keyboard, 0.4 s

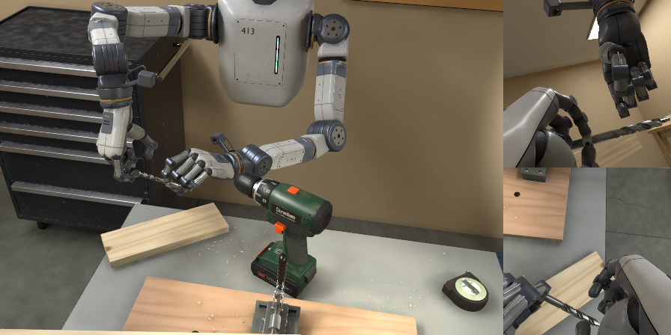R -200 570 800, 46 86 21, -46 43 -77, 17, tips 17 25 106, 17 70 107, 6 44 74, -10 41 66, -22 39 59. L -153 592 765, -74 40 -54, 23 91 36, 4, tips 17 -33 106, 21 -58 108, 6 -45 63, -10 -42 56, -22 -42 51. Camera 738, 2 58 82, 100 -3 0

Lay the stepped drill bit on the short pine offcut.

R> a4 r2 w2 k1 x1 L> x4 thumb 1 0 0
